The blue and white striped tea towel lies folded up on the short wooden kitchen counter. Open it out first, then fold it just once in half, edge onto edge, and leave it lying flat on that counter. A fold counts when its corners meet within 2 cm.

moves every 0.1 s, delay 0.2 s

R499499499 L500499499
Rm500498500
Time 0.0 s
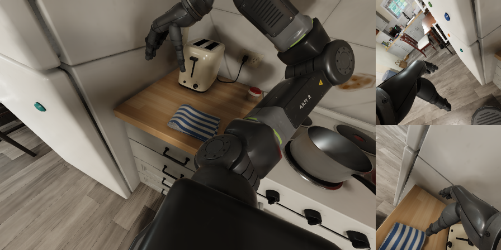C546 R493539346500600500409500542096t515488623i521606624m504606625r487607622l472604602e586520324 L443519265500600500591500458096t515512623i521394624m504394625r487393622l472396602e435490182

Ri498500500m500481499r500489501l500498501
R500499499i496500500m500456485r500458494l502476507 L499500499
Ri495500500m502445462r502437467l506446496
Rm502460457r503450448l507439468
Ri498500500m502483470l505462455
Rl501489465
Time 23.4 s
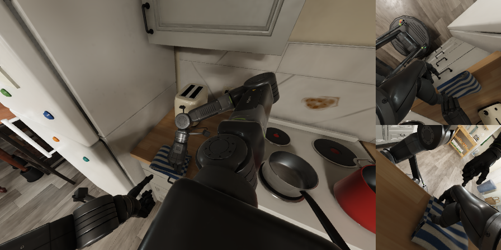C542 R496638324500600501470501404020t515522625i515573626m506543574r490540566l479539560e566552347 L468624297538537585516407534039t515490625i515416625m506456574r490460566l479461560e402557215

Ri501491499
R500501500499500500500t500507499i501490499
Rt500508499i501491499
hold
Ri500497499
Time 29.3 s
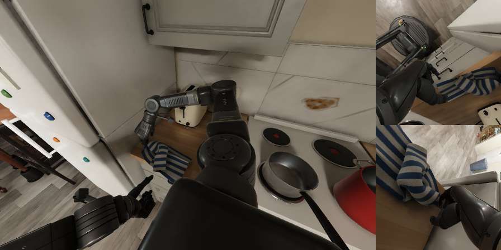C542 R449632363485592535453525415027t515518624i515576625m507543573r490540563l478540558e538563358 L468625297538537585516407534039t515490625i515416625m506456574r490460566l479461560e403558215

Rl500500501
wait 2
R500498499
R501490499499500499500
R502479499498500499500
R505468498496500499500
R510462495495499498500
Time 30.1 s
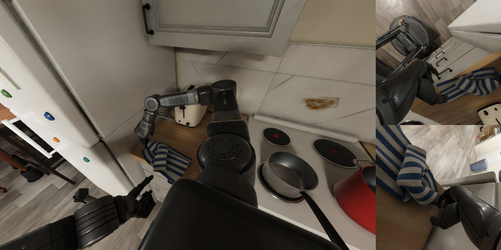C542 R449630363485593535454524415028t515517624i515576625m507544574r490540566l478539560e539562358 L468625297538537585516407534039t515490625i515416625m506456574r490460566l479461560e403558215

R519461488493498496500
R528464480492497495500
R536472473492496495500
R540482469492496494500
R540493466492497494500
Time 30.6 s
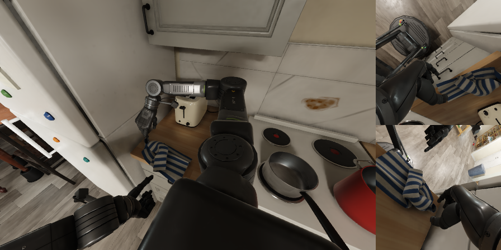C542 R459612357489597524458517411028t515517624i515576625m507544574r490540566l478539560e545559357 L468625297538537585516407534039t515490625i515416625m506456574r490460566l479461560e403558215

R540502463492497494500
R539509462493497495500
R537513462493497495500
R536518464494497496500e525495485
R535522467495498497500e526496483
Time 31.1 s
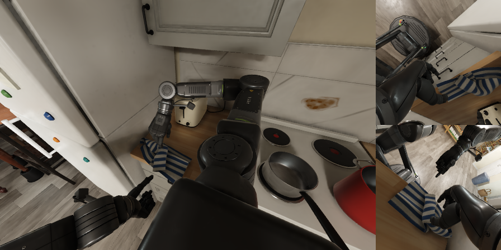C542 R477611341496599512464510407028t515517624i515576625m507544574r490540566l478539560e560555351 L468625297538537585516407534039t515490625i515416625m506456574r490460566l479461560e402558215

R531528472496498498500
R527533477497498499500
R520531483498499500500
R514525488498500500500
R507515493
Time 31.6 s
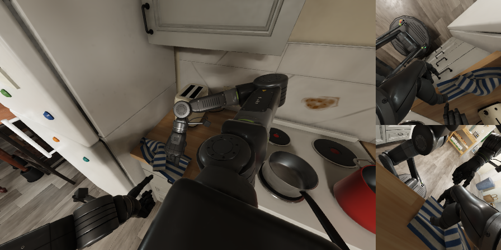C542 R495626325500600504468504405028t515517624i515576625m507544574r490540566l478539560e571551343 L468624297538537585516407534039t515490625i515416625m506456574r490460566l479461560e402557215

hold
R499500499
hold
Rt500499500i500501500
R498499497502501498500t500493500i500507500 L500502496
R495499493505502496500t500492500i500508500 L500506492
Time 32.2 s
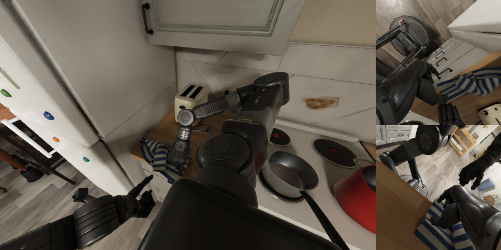C542 R498631322500600502468502405028t515517624i515576625m507544574r490540566l478539560e572550343 L468624297538537585516407534039t515490625i515416625m506456574r490460566l479461560e402557215

R492500489508504494500 L500510488
R491500486511505492500 L501513484
R491501486513505490500 L501515484
R491502487513505490500 L502515485
R492503489513505489500 L502515487
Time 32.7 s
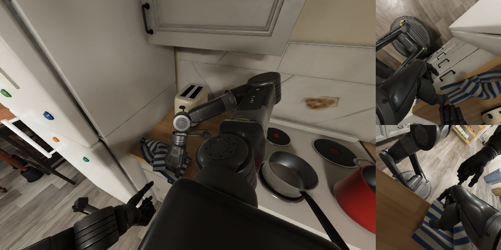C542 R496631318511598515464518409040t515509624i515584625m507544574r490540566l478539560e567551346 L468629292538537585516407534039t515490625i515416625m506456574r490460566l479461560e401561213

R493504492514505489500 L502514488
R495507494514504489500 L502512490
R496509495513503490500 L503511492
R497512496511502491500 L502509493e501514495
R498514497508502493500 L501505495e501516493
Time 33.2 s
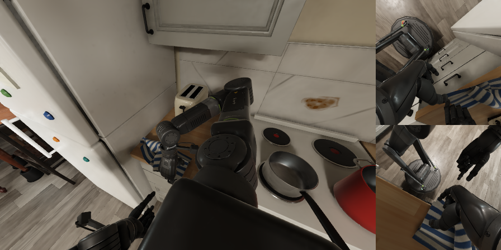C542 R494634315531588536463546419040t515509624i515584625m507544574r490540566l478539560e551559355 L470636286538537585516407534039t515490625i515416625m506456574r490460566l479461560e401569209

R500515500506501495500 L501502498e500511495
R503513504504500497500 L501501499e501505500
R504509507503500499500 Le501502501
R506507510 L500500499
R504503508
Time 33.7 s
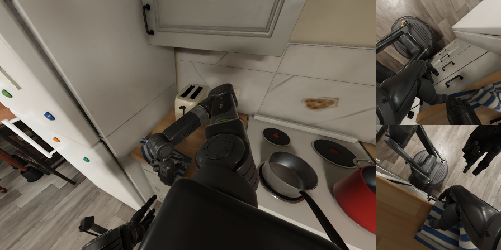C542 R494642316540580545467559426040t515509624i515584625m507544574r490540566l478539560e539567358 L471640285538537585515407534039t515490625i515416625m506456574r490460566l479461560e401575207

hold
hold
R499499499
hold
Rt500503500i500499500
R500498498t500507500i500495500
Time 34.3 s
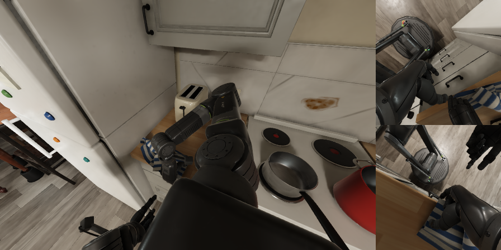C542 R496643319540579546466559427040t515509624i515584625m507544574r490540566l478539560e541566358 L470640285538537585516407534039t515490625i515416625m506456574r490460566l479461560e401576207

R499496497499500500500t500506500
R498494497t500504500i500495500
R498494498499500501500t500503500i500495500
R499494497t500503500i500495500
R499494497499500500500t500503500i500495500
R499494497499500500500t500504500i500495500
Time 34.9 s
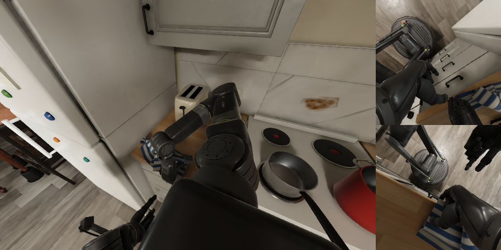C542 R495641318540580545466558426030t515516624i515578625m507544574r490540566l478539560e542565358 L470640285538537585516407534039t515490625i515416625m506456574r490460566l479461560e401576207

R499495497t500504500i500495500
R499495497499500501500t500504500i500495500
R499494498t500504500i500495500
R499495499499500500500t500504500i500495500
Rt500504500i500495500
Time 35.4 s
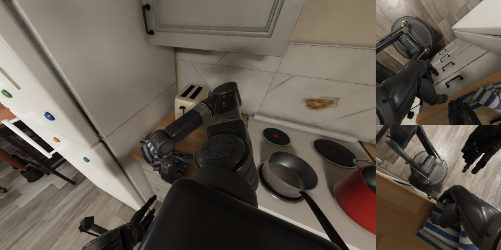C542 R495639317539581543466557425021t515521624i515571625m507544574r490540566l478539560e542565357 L470640285538537585516407534039t515490625i515416625m506456574r490460566l479461560e401576207

R499499498499500500500t500504500i500495500
Rt500505500i500495500
R500499498499500501500t500505500i501495500
R499499497t500505500i501495500
Rt500504500i501495500
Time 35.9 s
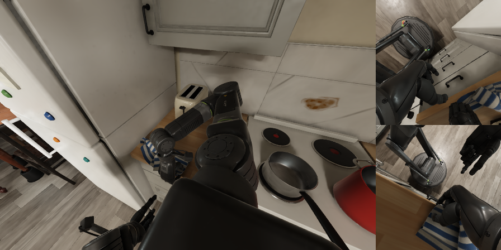C542 R494638317539582542466555424011t515527624i515563626m507544574r490540566l478539560e543564357 L470640285538537585516407534039t515490625i515416625m506456574r490460566l479461560e401576207

R498500497499500500500t500505500i500495500
R499501497t500505500i500495500
R499501496499500500500t500505500i501494500
R499500496499500501500t500505500i501494500
R498500497t500505500i501494499
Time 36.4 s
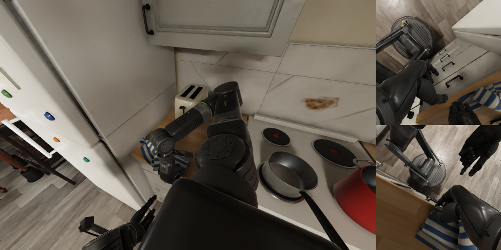C542 R494638316538583541465554423000t515535625i516556626m507544574r490540566l478539560e543564357 L470640285538537585516407534039t515490625i515416625m506456574r490460566l479461560e401576207

Rt500506499i501494498
R499499499499500500500t500507499
R500499499t500505499i500496499
Rt500510497i501490497m500500499r500500499l500500499
Rt501515494i502484494m500500497r500500497l501500497
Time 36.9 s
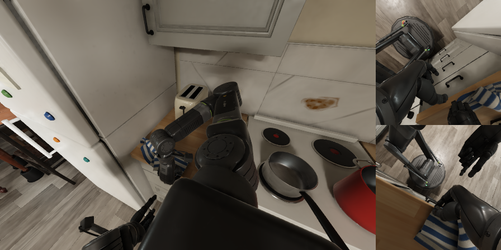C542 R494639315537584540465552422000t515538625i517554626m507544574r490540566l478539560e543564357 L470640285538537585516407534039t515490625i515416625m506456574r490460566l479461560e401576207

Rt502518493i503482493
Rm500500497r500500497l501501497
Rm500500497r500500497l501500498
Rm500500497l500500498
R500499499m500500497r500500497l500500498
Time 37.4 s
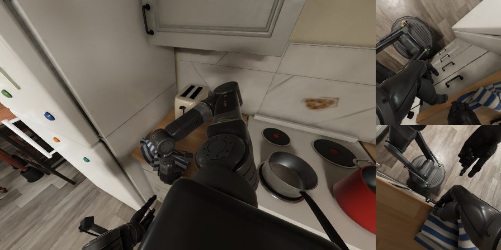C542 R494639315537584539465552422000t516538625i518552626m507544571r490540563l479539557e543564357 L470640285538537585516407534039t515490625i515416625m506456574r490460566l479461560e401576207

Rm500500497l500500498
Rm500500497r500501497l500501498
Rm500500497l500501498
R500499499m500500497r499501498
Rm500501498r499501498l500501499
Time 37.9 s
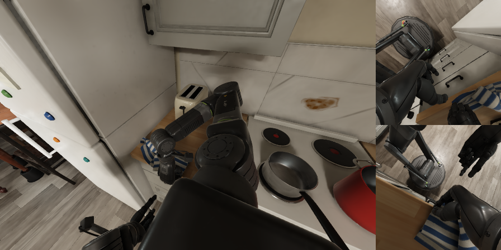C542 R494639315537584539465552422000t516539625i520552626m507544566r491540559l479540554e543564357 L470640285538537585516407534039t515490625i515416625m506456574r490460566l479461560e401576207

Rl500501499
Rr500501499
Rr500502499
hold
hold
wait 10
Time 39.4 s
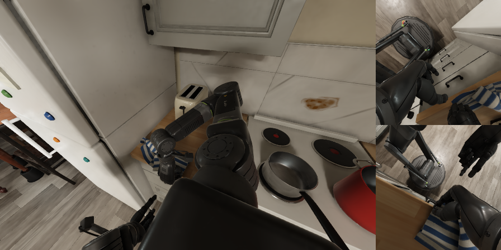C542 R494639315537584539465552422000t516539625i520552626m507545563r490543556l478542551e543564357 L470640285538537585516407534039t515490625i515416625m506456574r490460566l479461560e401576207

hold
hold
hold
hold
hold
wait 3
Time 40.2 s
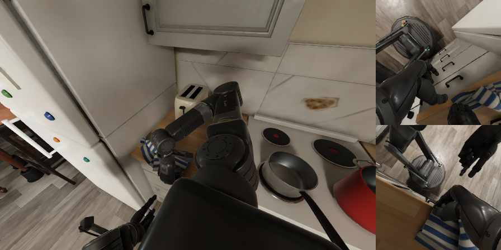C542 R494639315537584539465552422000t516539625i520552626m507545563r490543556l478542551e543564357 L470640285538537585516407534039t515490625i515416625m506456574r490460566l479461560e401576207

hold
hold
hold
hold
hold
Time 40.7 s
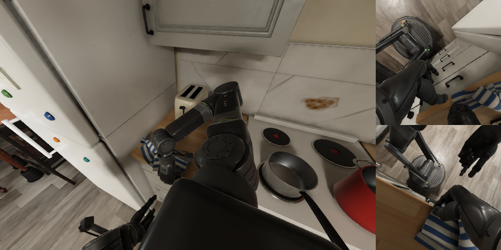C542 R494639315537584539465552422000t516539625i520552626m507545563r490543556l478542551e543564357 L470640285538537585516407534039t515490625i515416625m506456574r490460566l479461560e401576207

hold
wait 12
R500489501499499502500 L500499500t500497500i500503500
R501479504497499503500 L501499500t500495500i500505500
R502473508496499504500 L502499501i500505500
R503471513495499505500 L504500502t500496500i500505500
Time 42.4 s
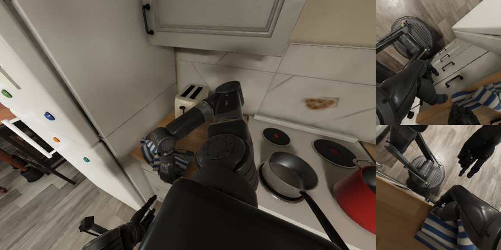C542 R494637315536585539465551422000t515539625i520552626m507545563r490543556l478542551e544563357 L471640285538537585516407534039t515490625i515417625m506456574r490460566l479461560e401576207

R503470520493498507500 L509501508t500497500i500505500
R504471526491498509500e542486479 L515503514t500497500
R504474531490498510500e541490476 L521505522t500496500
R504479531490499510500 L523507526t500493499i500506499m500500499r500500499l500500499e521524524
R504487526493499507500 L521507524t500499500i500501500m499500500r500501500l501500500e522531517
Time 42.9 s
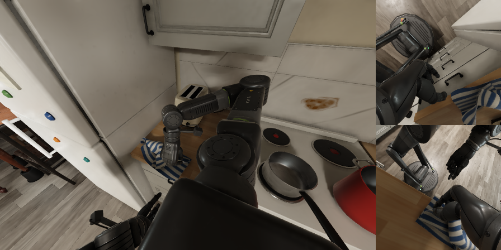C542 R495624324525592530462538416000t515539625i520552626m507545563r490543556l478542551e562555350 L474641288538537585516407534028t515484625i515425625m506456574r490460566l479461560e404578212

R501492518496499505500 L516503519t500494499i500506499m500500499r500500499e519527510
R499498508498499502500 L508502510t500501500i500498500m500500501r500500501e511516506
Le504506503
Lm500500501
Li499498501
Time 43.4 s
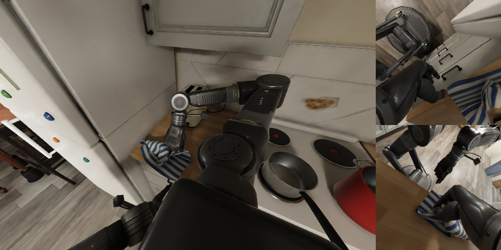C542 R496618334513597519460523411000t515539625i520552626m507545563r490543556l478542551e571552343 L483643299538537585516407534020t515478624i516429625m506457574r490460566l479461559e412589219

Lt500501500
hold
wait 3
R506494507
R513490517501501501500
R520489526502502501500
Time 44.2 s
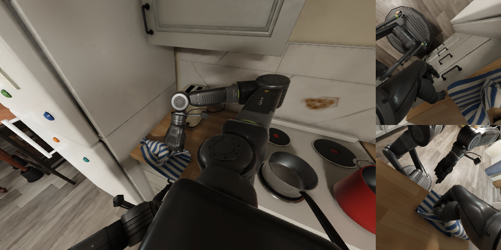C542 R496617335513597519460523411000t515539625i520552626m507545563r490543556l478542551e571552343 L484643299538537585516407534025t515480624i515425626m506457575r490460567l479461560e412589219

R524491531502503500500e519500484
R526497532501503500500e516499485
R525504531501503501500e513498487
R523511528501504501500e509498490
R521513527501504500500e507498493
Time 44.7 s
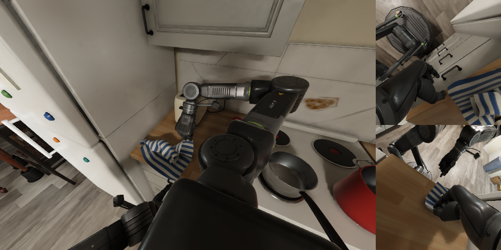C542 R508614349512597521456524414000t515539625i520552626m507545563r490543556l478542551e579550336 L483643299538537585516407534025t515480624i515425626m506457575r490460567l479461560e412589219

R518514523501504500500e502499497
R513511519501503500500e501501499
R510510516
R508509514500502500500
R507510512500502499500
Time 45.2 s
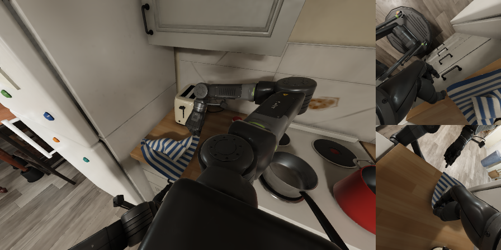C542 R517621362512597521450524417000t515539625i520552626m507545563r490543556l478542551e582550333 L483643299538537585516407534025t515480624i515425626m506457575r490460567l479461560e412589219

R506509511501502499500
R503505507
hold
hold
hold
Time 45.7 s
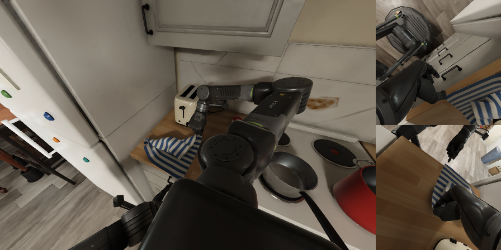C542 R521625367513597521448525418000t515539625i520552626m507545563r490543556l478542551e581550334 L483643299538537585516407534025t515480624i515425626m506457575r490460567l479461560e412589219

hold
hold
R498499499
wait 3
R498499499 L507498507498500500500e510507509
R498499498 L515496515497500501500e520514517
R498500498 L520495521496500502500e528519521
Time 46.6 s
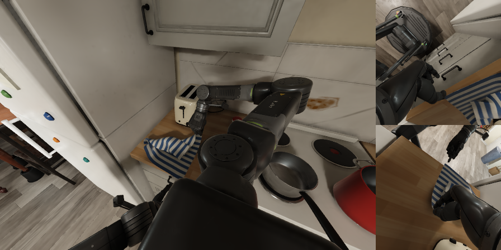C542 R521625367513597521448525418000t515539625i520552626m507545563r490543556l478542551e581550334 L483643299538537585516407534025t515480624i515425626m506457575r490460567l479461560e412589219

R498500498 L519494522495500502500e531520520
R497500497 L515495519495500502500e530518517
R497499497 L511496515496500502500e526514514
R497499497 L509496514496500502500e524510514
R497499497 L506496511497500501500e519505513
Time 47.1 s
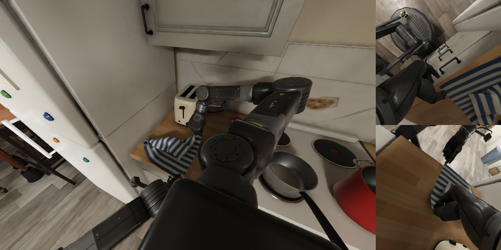C542 R520626366513597521448525418000t515539625i520552626m507545563r490543556l478542551e580550334 L493642309537545581519411541025t515480624i515425626m506457575r490460567l479461560e424598227

L503498506498500501500
hold
hold
hold
hold
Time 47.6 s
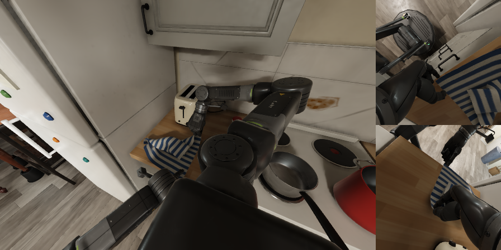C542 R519626366513597521448525418000t515539625i520552626m507545563r490543556l478542551e580550334 L495641313536549579521413545025t515480624i515425626m506457575r490460567l479461560e431600232

hold
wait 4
Le499493504
Le496486507
Le494481509
L499498500t500495501i500506500
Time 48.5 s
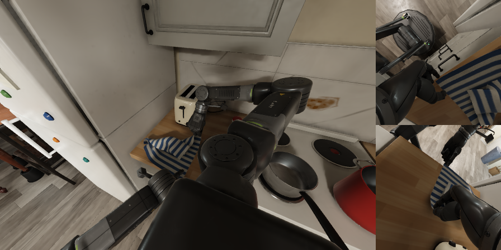C542 R519626366513597521448525418000t515539625i520552626m507545563r490543556l478542551e580550334 L495641313536549579521413545025t515480624i515425626m506457575r490460567l479461560e431600232

L499497501
L498497501499500500500t500495500i500506500
L498496500t500494500i500507500
L499496499499500500500t500494500i500507500e500491505
L499496498499500500500t500495500i501507500e499487506
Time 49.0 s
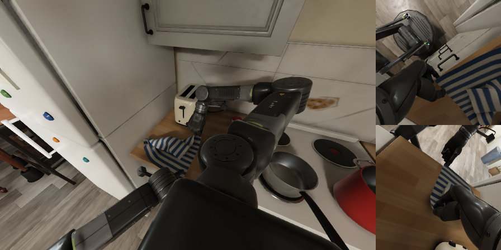C542 R519626366513597521448525418000t515539625i520552626m507545563r490543556l478542551e581550334 L495640314536550579521413545017t515475625i515431626m506457574r490460567l479461560e429594234

Lt500495500i501507500e500489506
L499498499t500494500i501507500
Lt500494500i501507500
L499498499500500500500t500494500i501507500
Lt500494499i500502499
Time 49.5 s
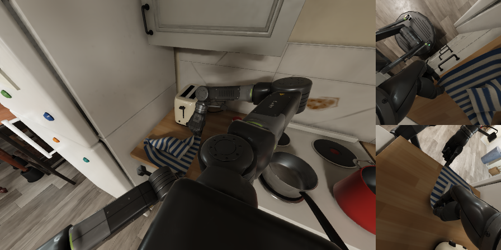C542 R519626366513597521448525418000t515539625i520552626m507545563r490543556l478542551e581550334 L495639313536551578521414546003t515467625i516442626m506457575r490460567l479461560e428590236

Lt500494500
L498500500t500495500
Lt500495500
Lt500494500
Lt500494499
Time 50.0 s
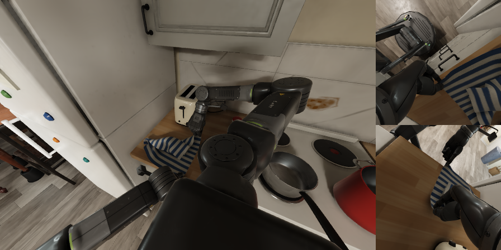C542 R519626366513597521448525418000t515539625i520552626m507545563r490543556l478542551e580550334 L495639313536551578521414546000t515459625i516443626m506457575r490460567l479461560e428590236

Lt501493497i501507498m500500499r500500499
L499500499t501486495i502514496m500500497r500500497l500500498
Lt502482494i503519494l500500497
Lt501485495i502515495m500500497r500500497
Lt502484494i503515494m500500497r500500497l501500497
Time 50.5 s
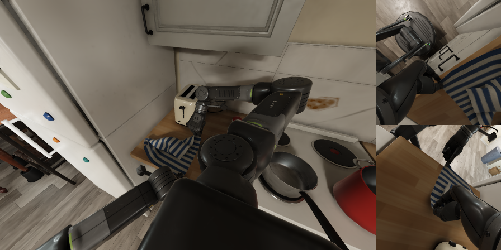C542 R519626366513597521448525418000t515539625i520552626m507545563r490543556l478542551e581550334 L495639313536551578521414547000t515458625i516444626m506456573r490460565l479461558e428590236

Lt502481494i503518494m500500497r500500497
Lt502480493m500500497r500500497l501499498
Lm500500497r500500497l500500498
Lt502479493i503518493m500500497l500500498
Lm500500497r500499497l500500498
